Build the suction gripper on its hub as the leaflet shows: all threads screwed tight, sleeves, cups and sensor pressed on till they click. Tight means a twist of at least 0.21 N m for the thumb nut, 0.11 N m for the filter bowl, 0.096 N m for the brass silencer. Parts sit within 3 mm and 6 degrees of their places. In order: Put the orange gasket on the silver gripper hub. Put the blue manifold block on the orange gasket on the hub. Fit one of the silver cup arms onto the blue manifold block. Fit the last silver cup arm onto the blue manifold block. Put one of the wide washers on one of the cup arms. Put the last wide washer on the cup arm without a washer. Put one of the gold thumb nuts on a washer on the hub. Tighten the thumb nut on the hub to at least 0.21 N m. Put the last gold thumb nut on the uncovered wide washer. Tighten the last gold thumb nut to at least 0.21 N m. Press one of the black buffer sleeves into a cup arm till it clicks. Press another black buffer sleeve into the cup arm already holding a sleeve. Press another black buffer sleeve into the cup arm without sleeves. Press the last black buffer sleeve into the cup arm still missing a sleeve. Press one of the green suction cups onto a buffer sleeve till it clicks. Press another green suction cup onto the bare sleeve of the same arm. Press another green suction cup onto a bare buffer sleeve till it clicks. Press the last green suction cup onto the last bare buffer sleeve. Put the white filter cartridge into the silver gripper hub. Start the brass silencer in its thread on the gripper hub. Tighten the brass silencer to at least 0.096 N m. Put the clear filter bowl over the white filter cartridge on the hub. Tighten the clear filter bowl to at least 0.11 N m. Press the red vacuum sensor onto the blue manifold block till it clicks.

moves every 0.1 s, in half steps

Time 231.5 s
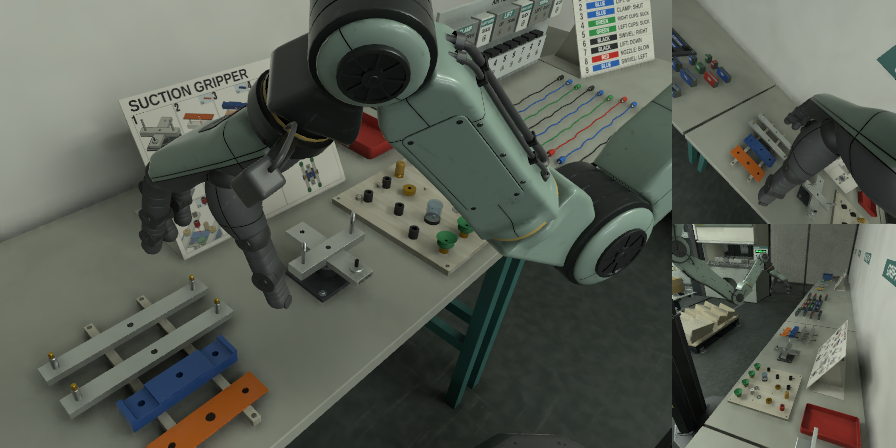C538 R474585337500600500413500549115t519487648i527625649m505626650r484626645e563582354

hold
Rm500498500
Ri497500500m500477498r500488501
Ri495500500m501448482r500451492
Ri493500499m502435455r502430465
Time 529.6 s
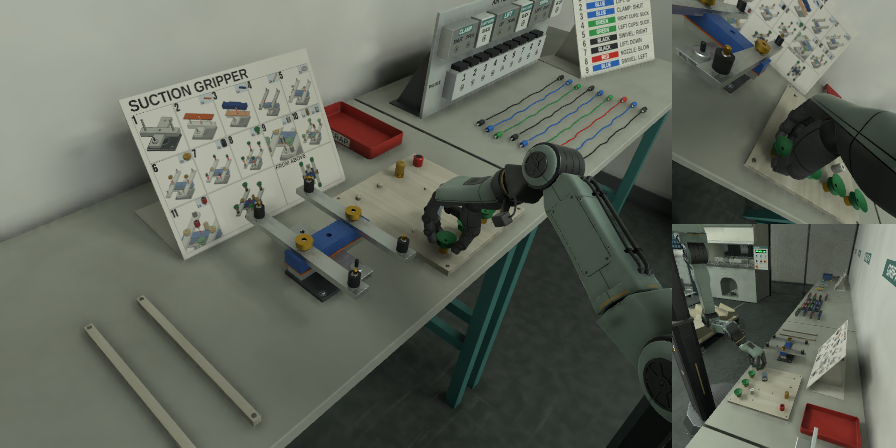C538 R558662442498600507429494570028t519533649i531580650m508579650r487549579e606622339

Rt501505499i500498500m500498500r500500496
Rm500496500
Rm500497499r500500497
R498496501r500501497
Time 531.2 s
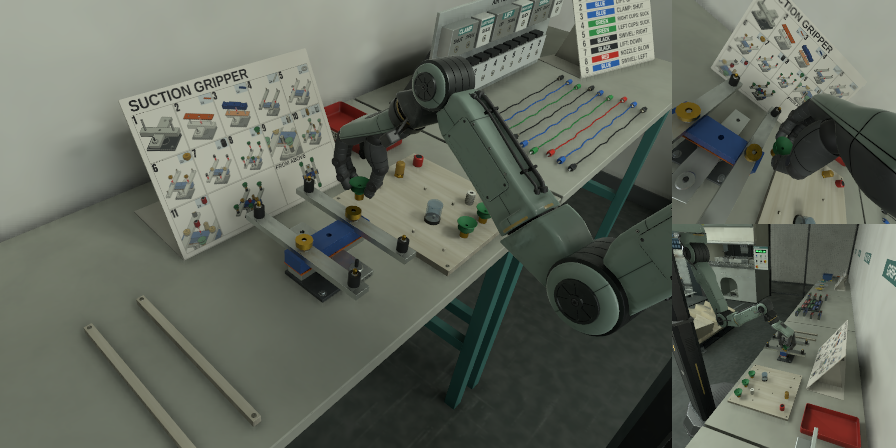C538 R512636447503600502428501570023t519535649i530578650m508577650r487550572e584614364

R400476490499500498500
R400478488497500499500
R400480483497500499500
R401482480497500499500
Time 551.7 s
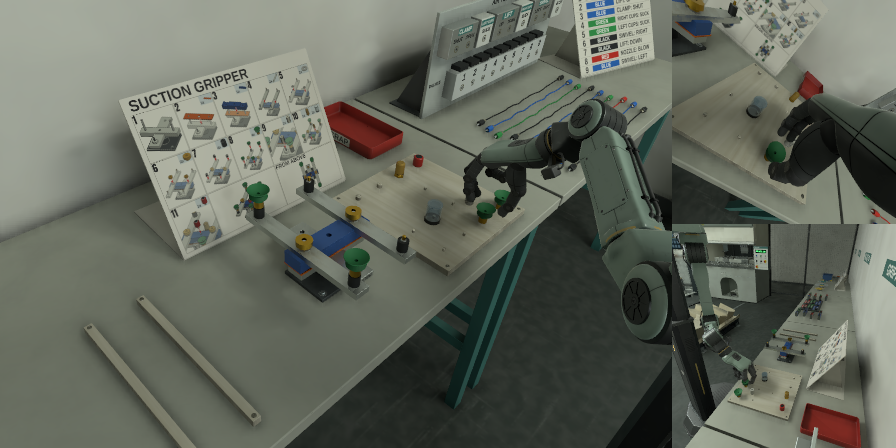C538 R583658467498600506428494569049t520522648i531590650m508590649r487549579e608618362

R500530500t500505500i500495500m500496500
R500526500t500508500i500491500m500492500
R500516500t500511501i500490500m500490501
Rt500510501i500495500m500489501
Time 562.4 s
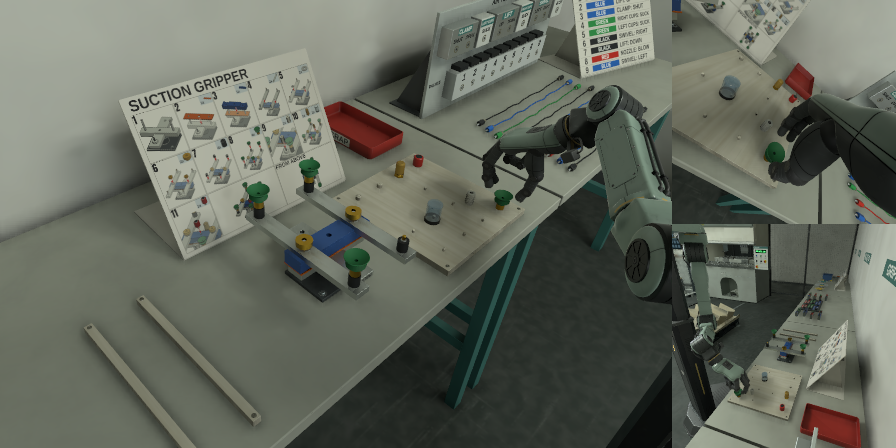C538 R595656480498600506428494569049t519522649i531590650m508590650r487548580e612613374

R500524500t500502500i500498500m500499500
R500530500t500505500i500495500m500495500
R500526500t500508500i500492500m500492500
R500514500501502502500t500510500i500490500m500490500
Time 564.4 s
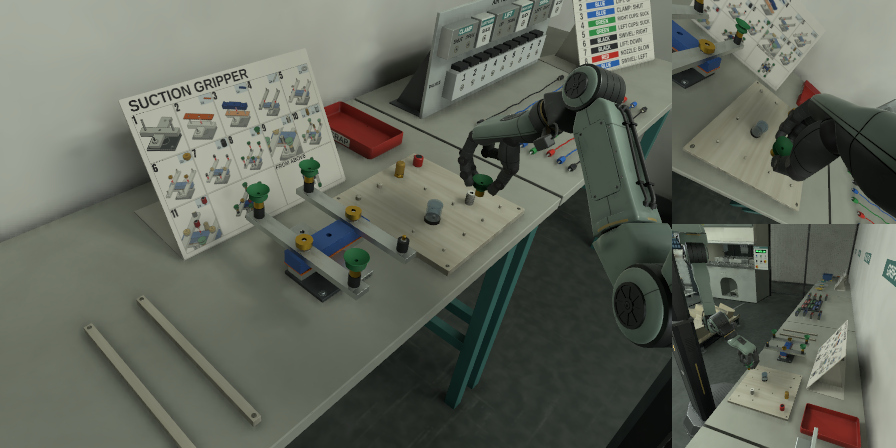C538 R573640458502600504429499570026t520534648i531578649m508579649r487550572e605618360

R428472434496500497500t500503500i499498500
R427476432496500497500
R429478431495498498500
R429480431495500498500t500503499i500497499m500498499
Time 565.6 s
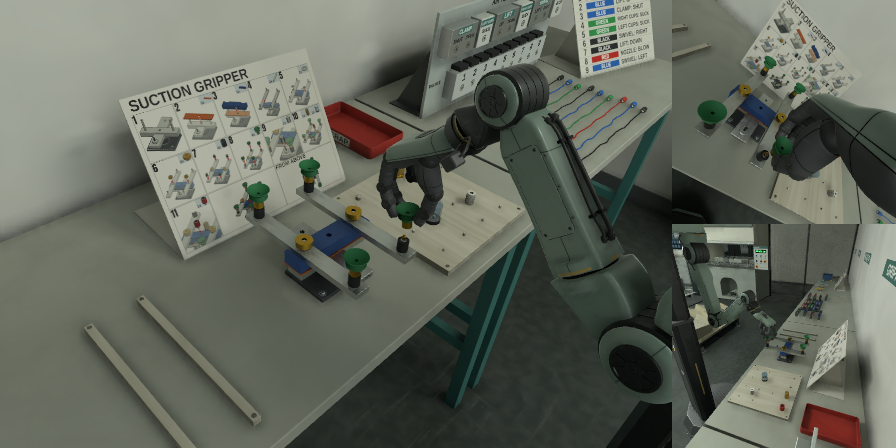C538 R533631420507600499429506570024t520535648i531578650m508578649r487550572e596621346

R494510494
R499508498498500501500
R500506500
hold
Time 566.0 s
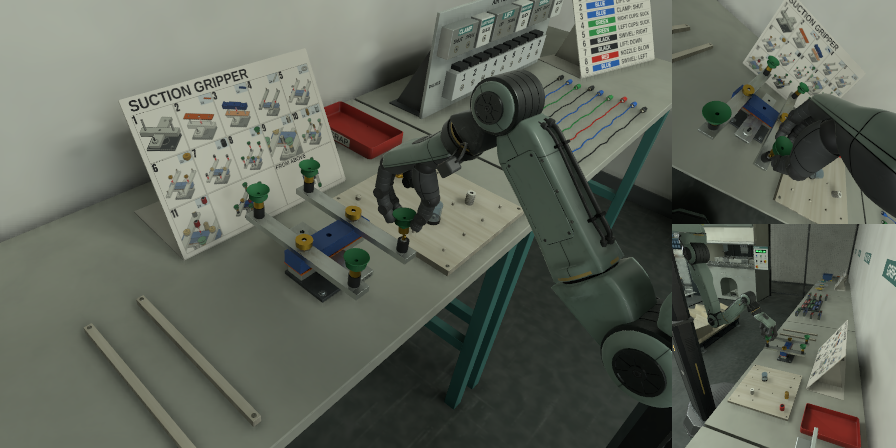C538 R532632419506600498429506570024t520534648i531578650m508578649r487550572e597621345

R500502500
hold
hold
hold
R501504497
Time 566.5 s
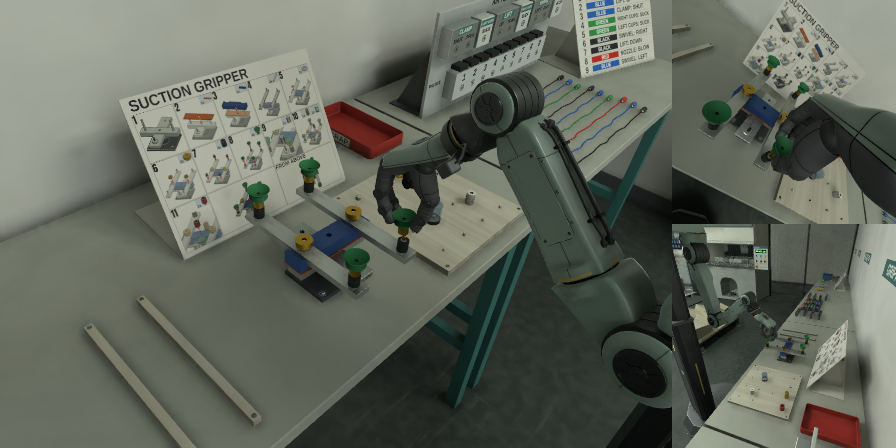C538 R532633419506600498428506570024t520534648i531578650m508578649r487550572e597621345

R503508496
R503508496
hold
R504502498
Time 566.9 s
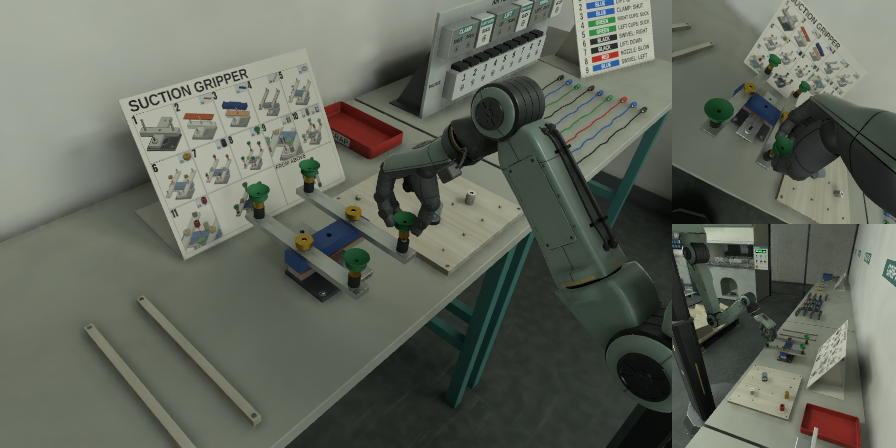C538 R533634418506600498428506570024t520534648i531578650m508578649r487550572e598621344

R505504497
R506504494505500504500
R506502494509500509500
R504502495511500512500
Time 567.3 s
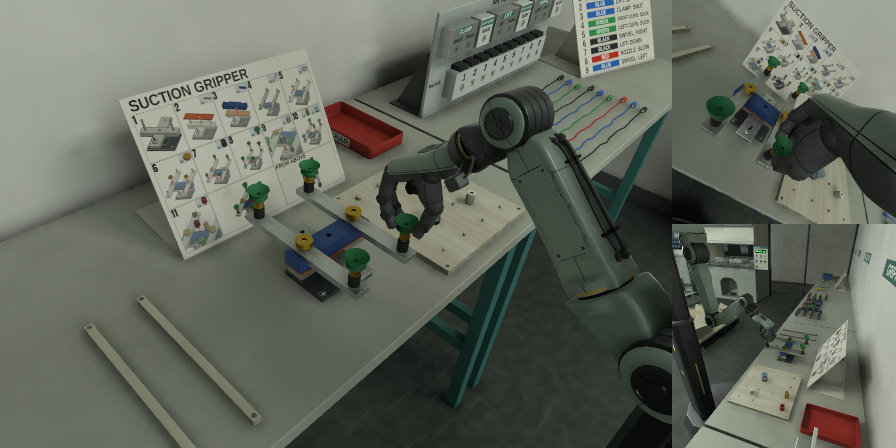C538 R533635418502600502428500570025t520534648i531578650m508578649r487550572e601622341

R503504496510500510500
R502502499507500505500t500503500i499496499
R500500500
hold
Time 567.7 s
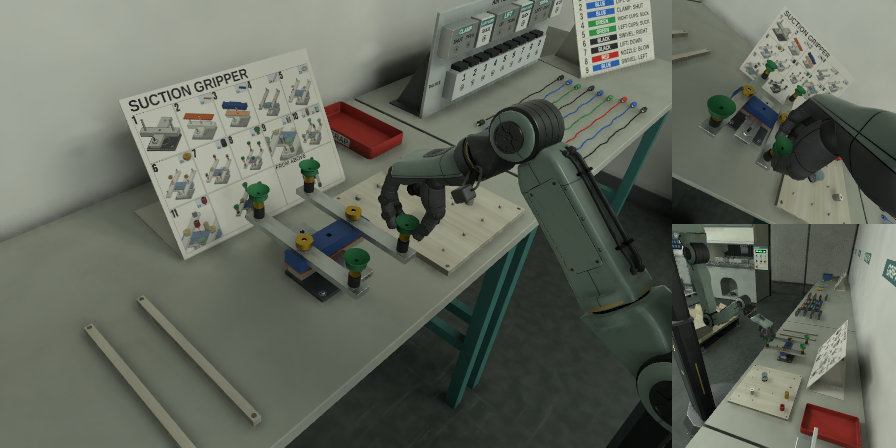C538 R533635418498600507428494570025t519534649i531578650m508578649r487550572e604622336

hold
R502502499t501506499i499496499
R502506499t502512497i499493498m500496499
R500512500t502519494i498490497m500492497r500501498
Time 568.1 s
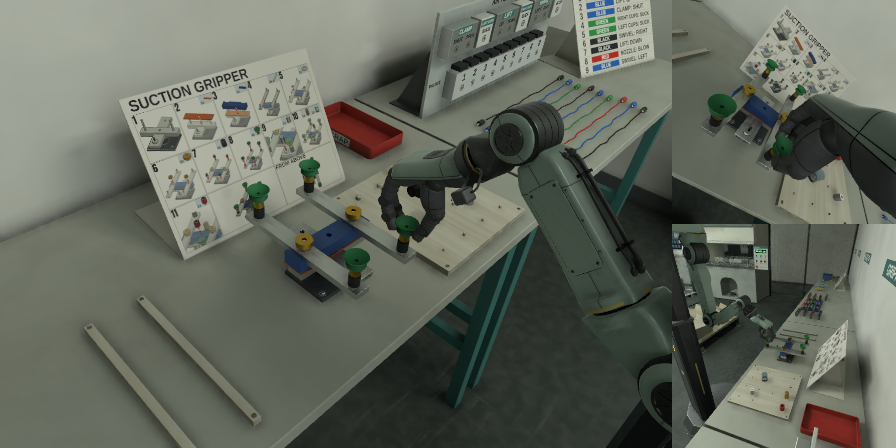C538 R533636418498600507428494570023t520535648i531577650m508578649r487550572e604622336

R500518500t502519494i498489497r500501497
R500526500i498489497
R500532500r500501497
R500532500t502519495i499490498m499492498
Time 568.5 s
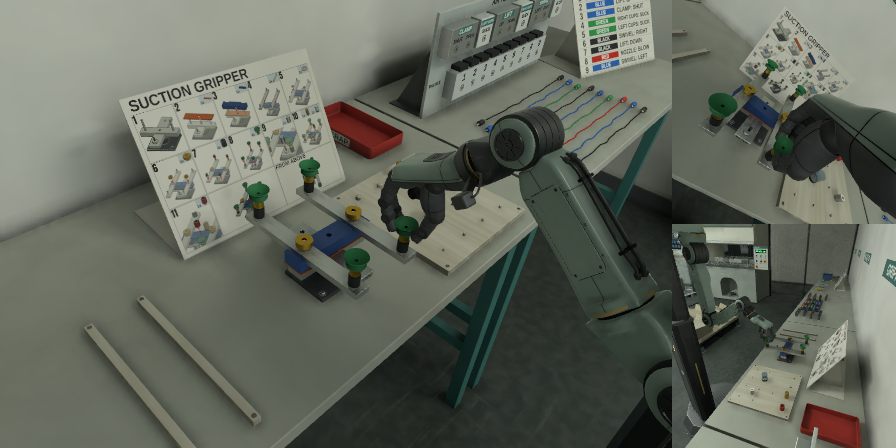C538 R533637418497600508428492569022t519535648i531577649m508577648r487551569e605622335

hold
R501520502
R501512502
R501504502
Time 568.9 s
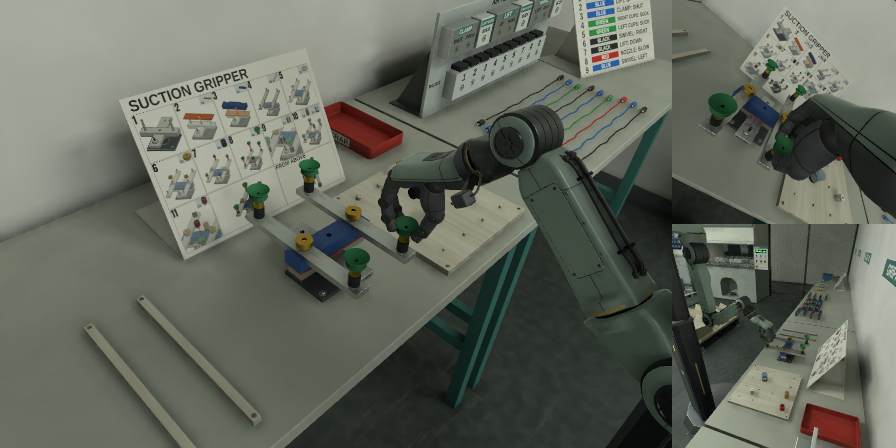C538 R533636417498600507428493569022t519536648i531577650m508577649r487551568e605622335

R501498502
R501496502
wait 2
Rt501510498i499495499m500496499
R501496502500498500500t499500500i500499500m500499500
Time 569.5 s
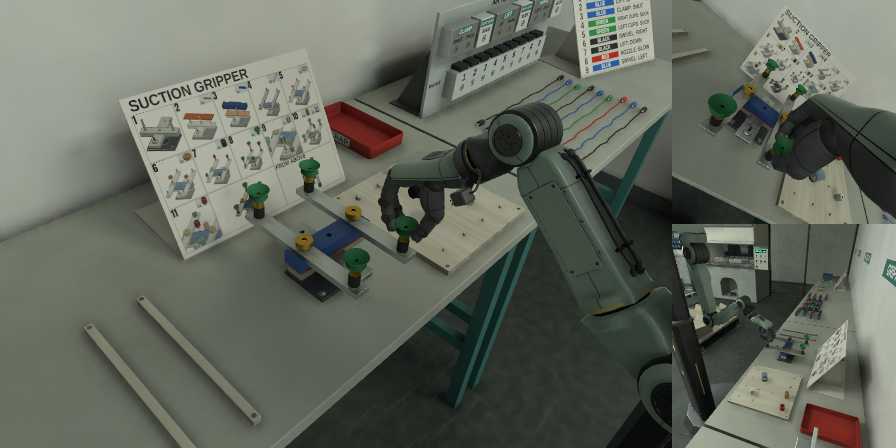C538 R533636417498600506428494570022t520535648i531577650m508577649r487551568e604622336

Rt500499500i500501500m500501500
R500498500500498500500
Rt500500499i500501500m500501500
R500498500498498501500t500500499i500501500m500502500
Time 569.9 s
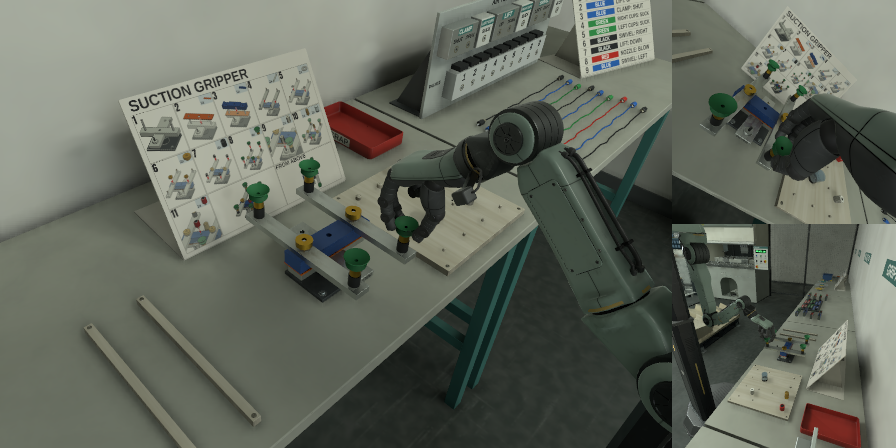C538 R533636418498600507427494568026t520533648i532579651m508578650r487551568e604622336

Rt500496500i500505500m500506500r500500501
R501494502500498500500t500491500i499510499m500510499r500498505
R504482503t500488500i499510499m500509499r500499506
R510470510t500501500i499496499m500497500r500498511
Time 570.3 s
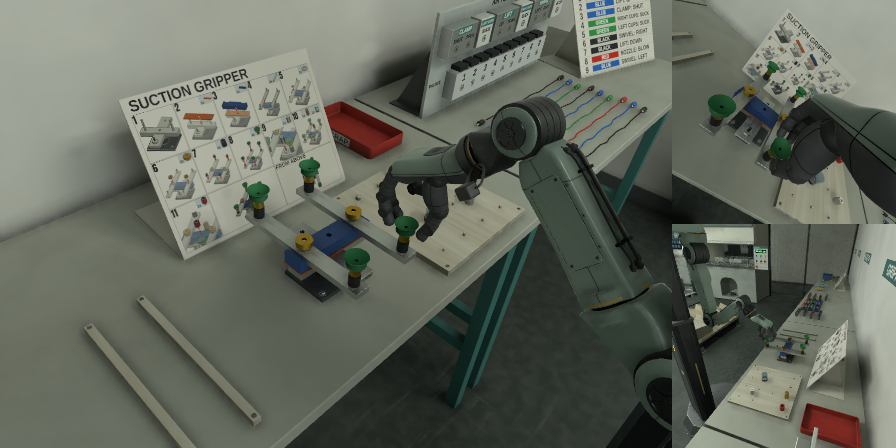C538 R534634418498600506426494567043t520525648i531588650m508587649r487550572e603622337

R525470534i500496500m500497501
R541476560500502500500t500506501r500499505
R552490576498504501500t500504500i500497500m500496500
R558504583498504501500t499500500i500499500m500499500
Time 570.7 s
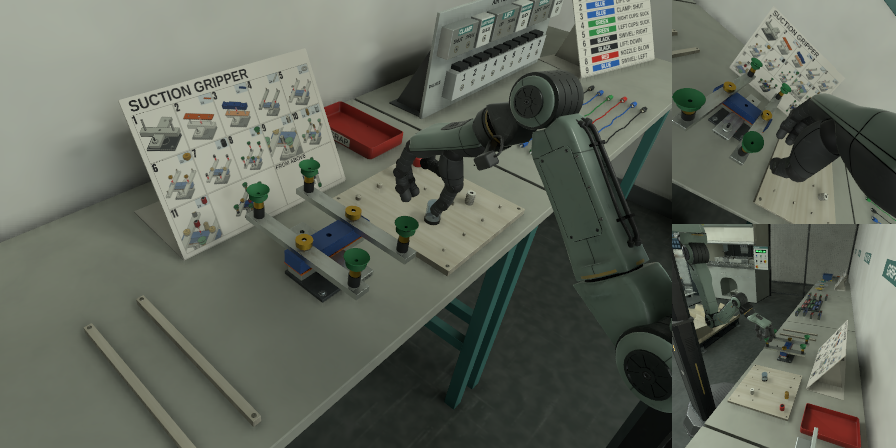C538 R542629429497600506427494568034t520530649i531583650m508583650r487549580e601621345

R558512583499506498500t500507499i500496500m500496499r500500498
R557516581499506498500t500502500i500499500m500498500r500499500
R556522579500504500500t500504499i500498499m500497499
R555526577500504500500t501510498i499495499m500494499r500500498
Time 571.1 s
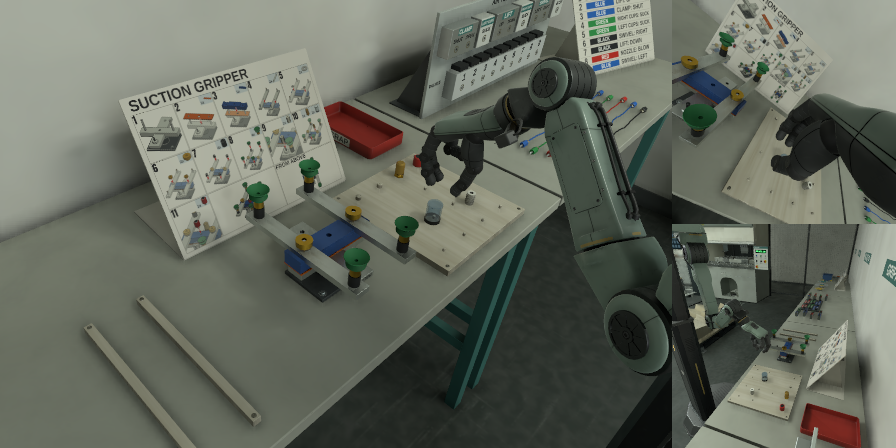C538 R554633447497600504430495571027t520534648i531580649m508579649r487548579e601619355

R555528577500506500500t500501500i500499500m500499500r500501500
R555530577t500505499i500498500m500498499r500501498
R554536575501504497500t499493502i501503501m500504501r500500502
R553540574501506497500
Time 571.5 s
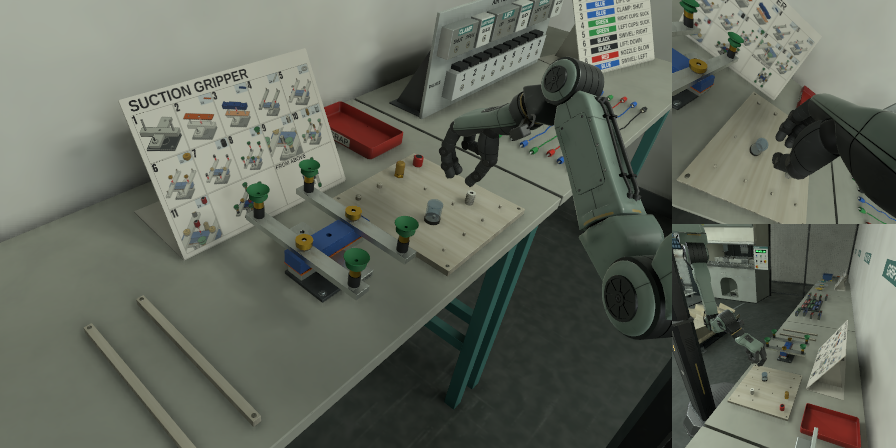C538 R567640465498600503432496573020t520538647i531578649m508577649r487549578e603616365

R550544573500506500500
R548548568t500498500
R539554556502504499500
R528552539
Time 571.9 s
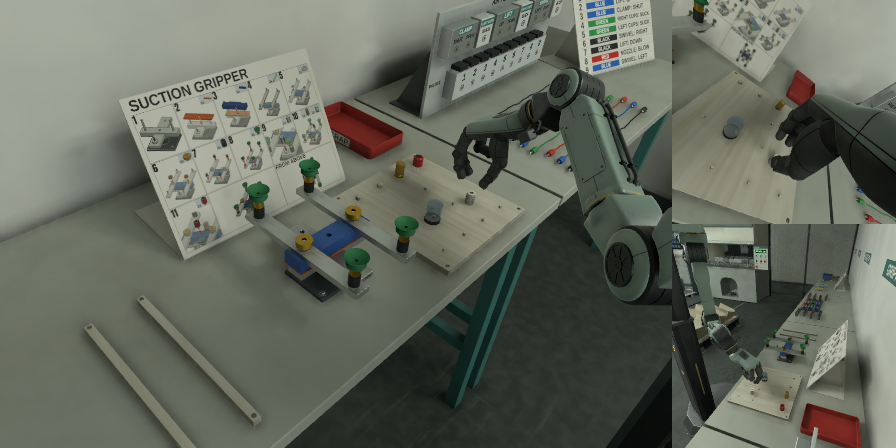C538 R577650479497600502434497575028t519533649i531580650m508580650r487548580e606613375

R516542521
R505528509
R498514501
R497506499
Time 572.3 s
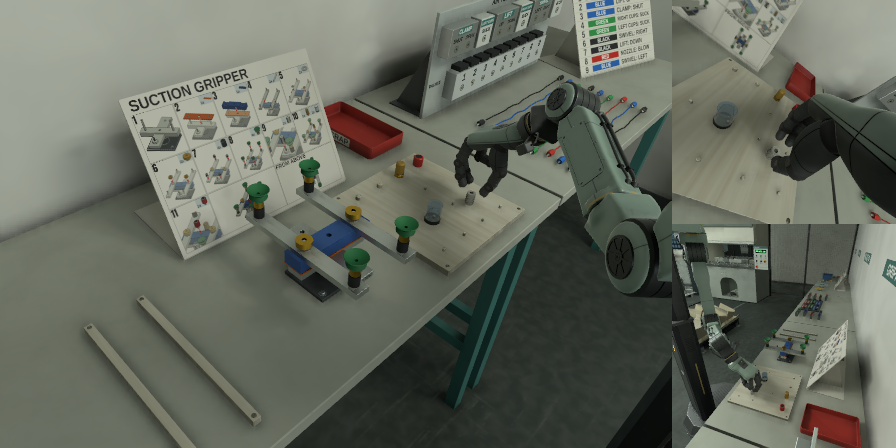C538 R580657483498600502435497576028t519533649i531580650m508580650r487548580e606612376

hold
R500502500
hold
hold
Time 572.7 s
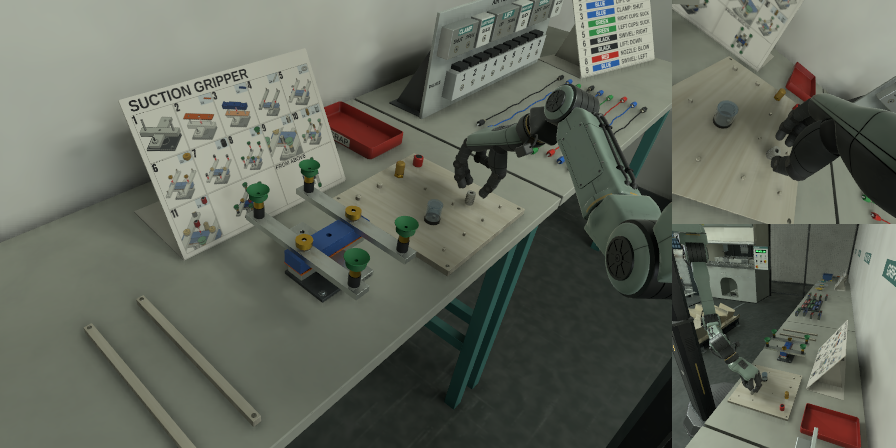C538 R579658483498600503435496576028t519533649i531580650m508580650r487548580e606612376

hold
R499508498
R499518498498500501500t500502500i500498500m500499500
R499524498498498501500t500505500i500495500m500495500
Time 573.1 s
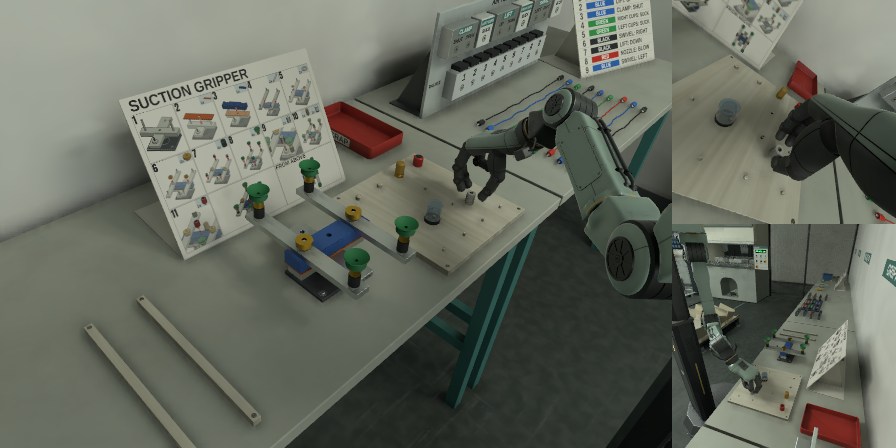C538 R579660482498600502435497576026t519534649i531579650m508580650r487548580e606612376

R500522500
R500514500t500504500i500495500m500495500
R500504500500502500500t500504500i500495500m500495500
R500500500t500504500i500495500m501495500
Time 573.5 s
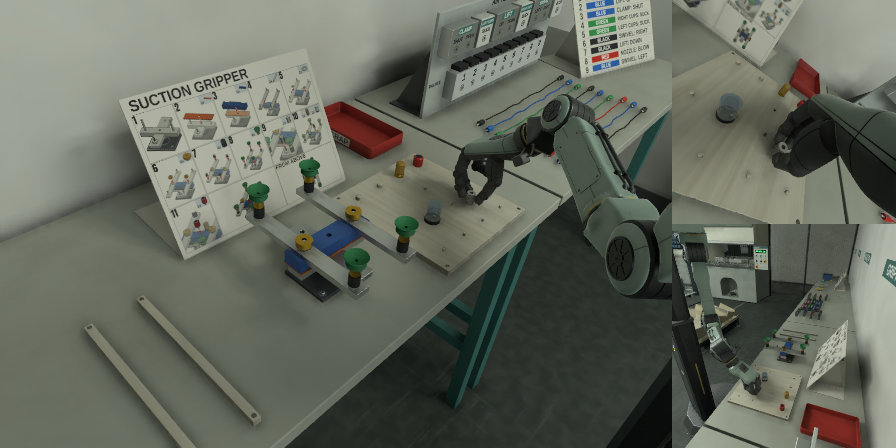C538 R579663482498600502435497576014t520539649i531572650m508573650r487548580e606612376

Rt500504500i500495500m501495500
Rt500504500i500496500m500495500
Rt500501499i499499499m500499499
R500496500t500505498i499498499m499498499r500500498
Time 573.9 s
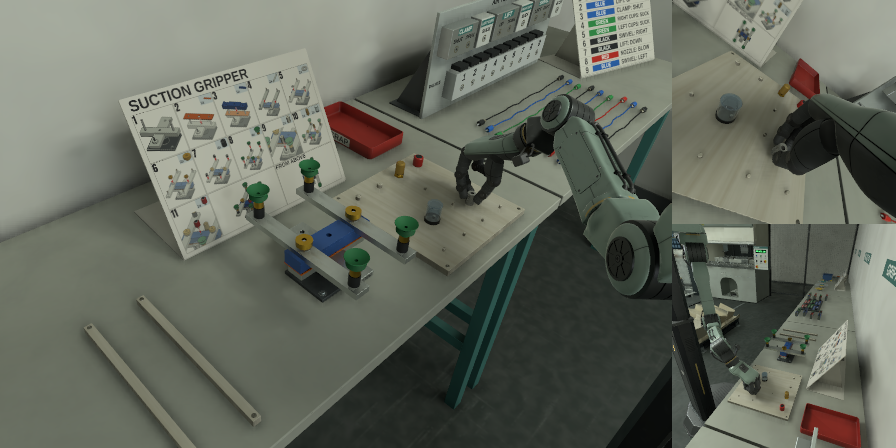C538 R579663482498600502435497576010t520541649i531569650m508570650r487548580e606612376

R496480497t501509497i499497499m500497498r500500496
R487462493t501510497i499496499
R465450480i499495498m500496498r500500496
R442444468499498498500t500508498r500500497
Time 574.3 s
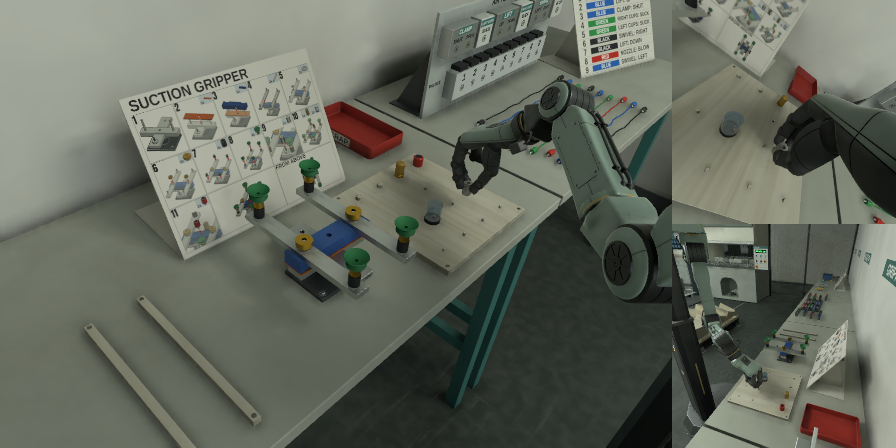C538 R574654479498600502435497576008t520543648i531569650m508570649r487549575e605613375

R426448456496496497500r500500497
R420454448496496497500r500501497
R418462444496498497500r500501497
R418468440496498497500
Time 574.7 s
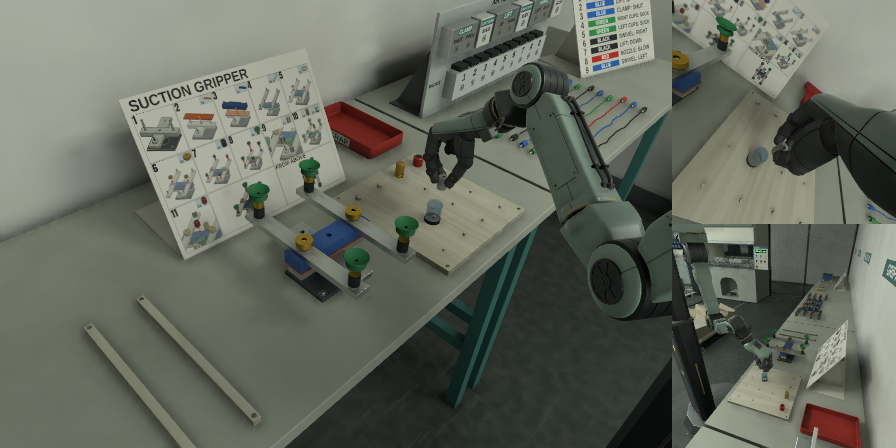C538 R556644468500600500433500574008t520542648i531569649m508569649r487550571e599614370

R419470434495496498500i499496499r500501497
R422472431495496498500
R426478429496496497500
R426482426496496497500r499501498
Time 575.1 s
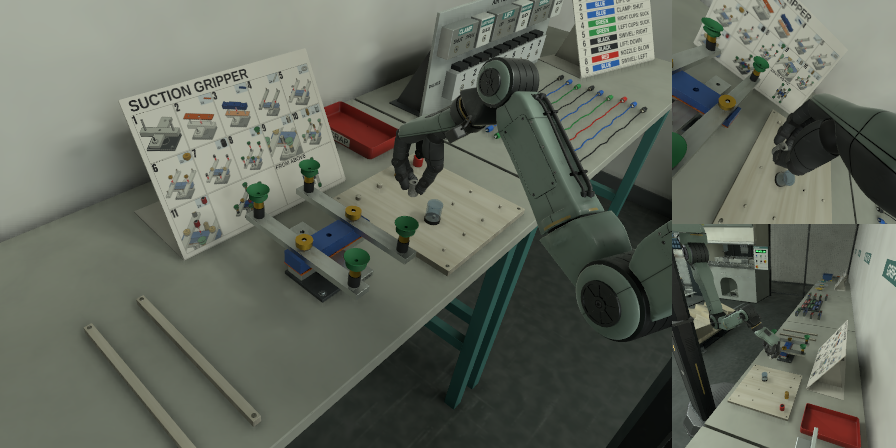C538 R539639452502600498431503572008t520543648i531569650m508569649r487550569e594616364

R429484422495496498500
R432488419495496498500
R435492417496498497500
R439498415496498497500
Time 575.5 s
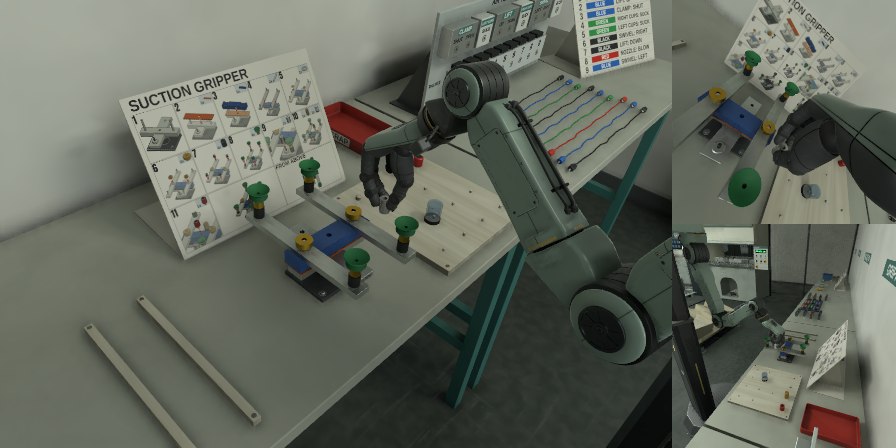C538 R526636436504600496430506571008t520543648i531569650m508569649r486551567e590617357

R445508414496496497500
R451514422
R464524437497498499500
R478530455
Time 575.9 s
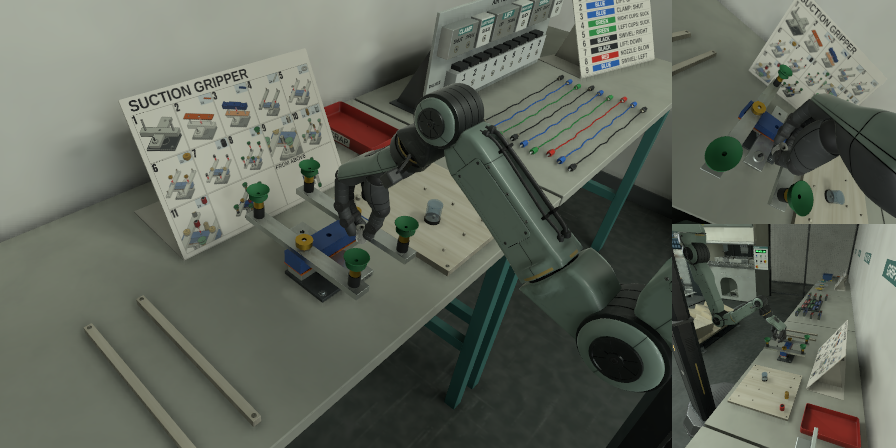C538 R515640418506600495429508570008t520543648i531569650m508569649r486551567e590619350

R489528476t499508498
R495522491
R499516498
R502512499
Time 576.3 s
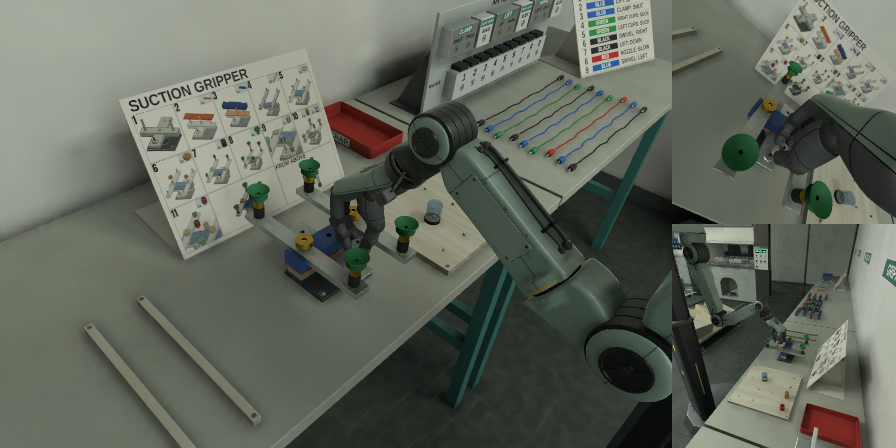C538 R514645416506600494429509570008t520543648i530569650m508570649r486551567e592620347

R500506500
R500504500
hold
hold
hold
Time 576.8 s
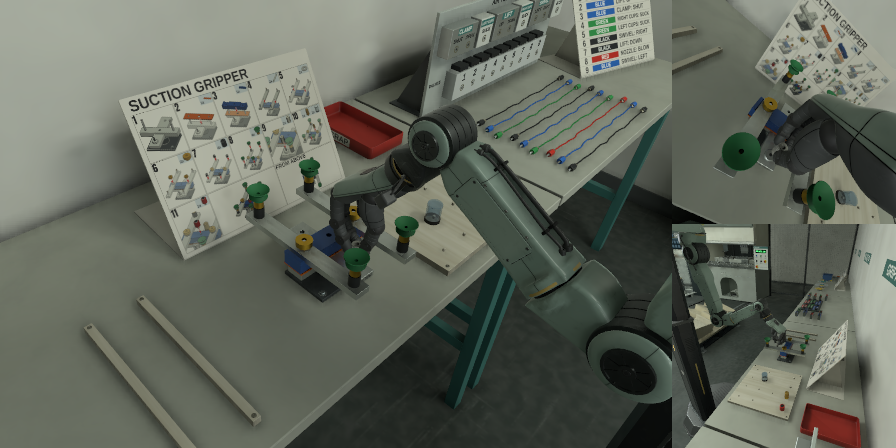C538 R514646416506600494429508570008t519543648i530569650m508570649r486551567e592620346

R499504498
R499510498
R499510498
hold
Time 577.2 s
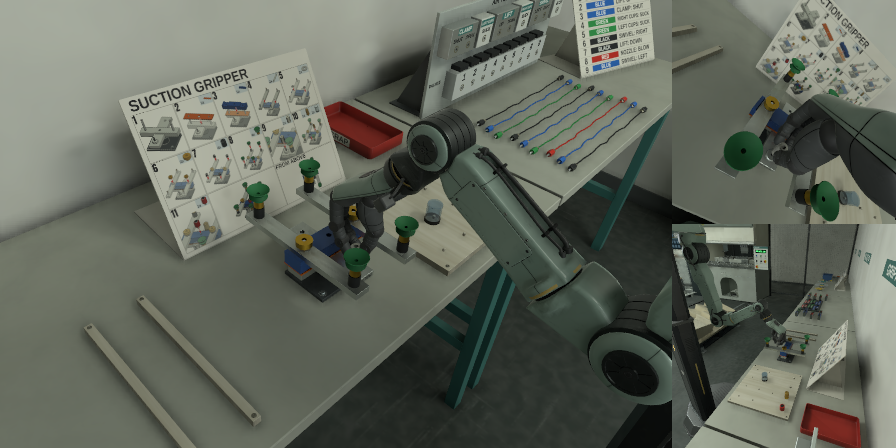C538 R514647416506600494429508570008t519543648i530569650m508570649r486551567e592620346

R504504498
R504506495
R504506495505500504500
R504502495509500509500
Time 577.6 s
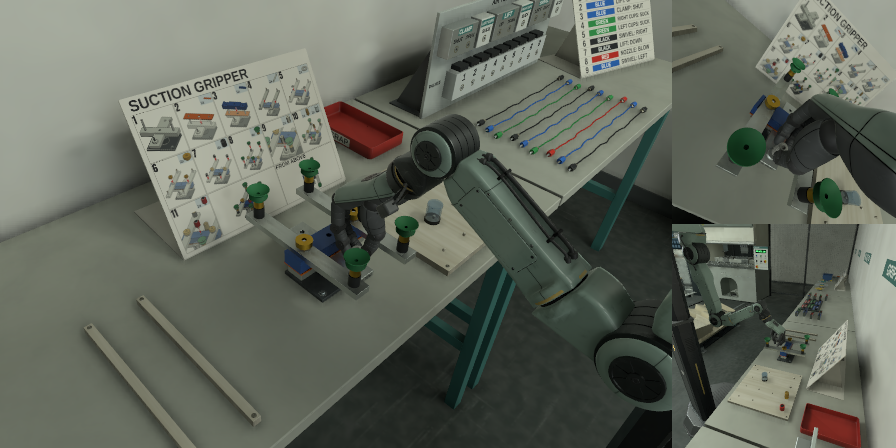C538 R514648415504600496428505570008t519543648i530569650m508570649r486551567e594621344

R506502494510500510500
R503502496511500512500
hold
R500502500
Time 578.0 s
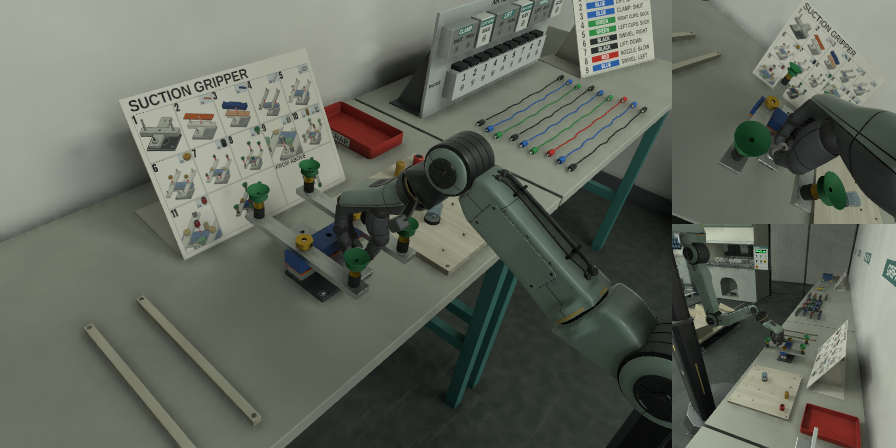C538 R515648415498600502428497570008t519543648i530569650m508570649r486551567e599622340

hold
hold
R500504500
R500508500
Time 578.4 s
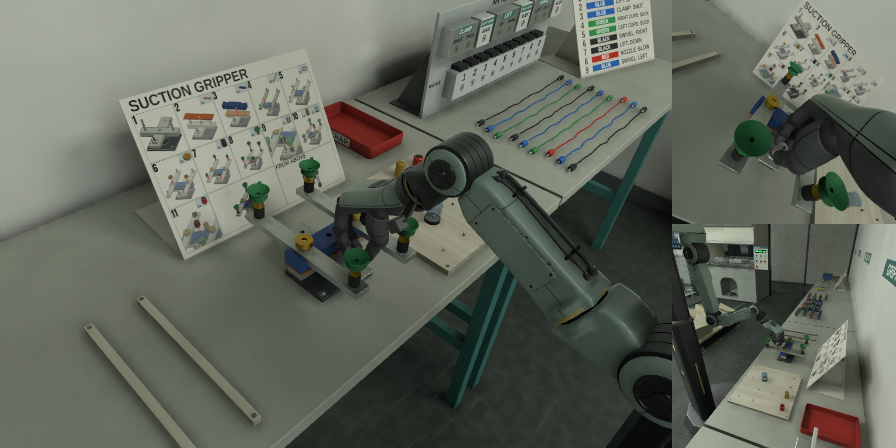C538 R515649415498600502428497570008t519543648i530569650m508570649r486551567e599622339

R500512500
R500512500
hold
hold
Rt499506498i500497499m500497499
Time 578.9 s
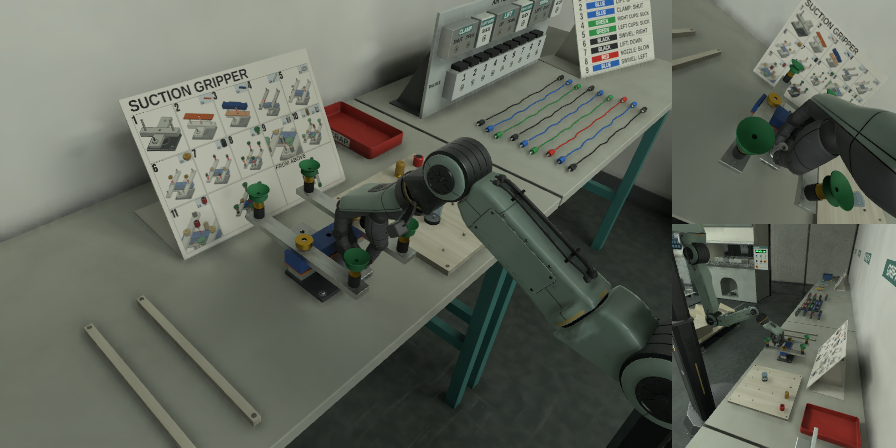C538 R515651415498600502428497570008t519543648i530569650m508570649r486551567e599622339

R500502500500498500500t500502500i500499500m500499500
R500500500t500499500i500501500m500501500
R500500500500498500500
Rt500499500i500501500m500501500
